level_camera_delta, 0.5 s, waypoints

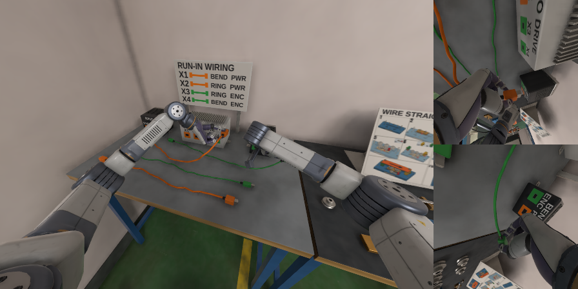R 286 409 463, 90 42 -12, -16 57 81, 5, tips 15 32 124, 16 59 125, 7 45 63, -10 42 56, -22 42 51. L 25 338 551, 98 8 17, 8 -100 1, 7, tips 14 -32 124, 15 -64 125, 7 -45 63, -10 -43 56, -22 -42 51. Base. Head 16 36. Camera 499, 0 59 81, 100 0 0

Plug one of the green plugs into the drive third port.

R504494492474482489495t503519494i503483493m500500500r500500500l501500500 L500500500500500500493t506464483i507535482m500500500r500500500l500500500
